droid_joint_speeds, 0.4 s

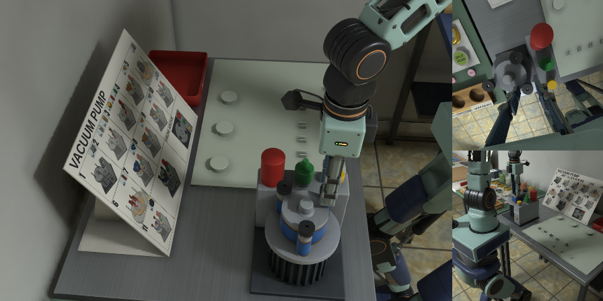R joints -14 8 4 120 -1 52 34, 393 117 209, 0 0 -100, -26 -97 0, 39. Torso joints 350. Base. Camera 602 641 873, -4 -68 -73, -100 9 -2

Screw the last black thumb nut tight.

[0.10, 0.00, 0.11, 0.00, -0.02, -0.01, -1.15, 0.71, 0.000, 0.000, 0.000, 0.000]
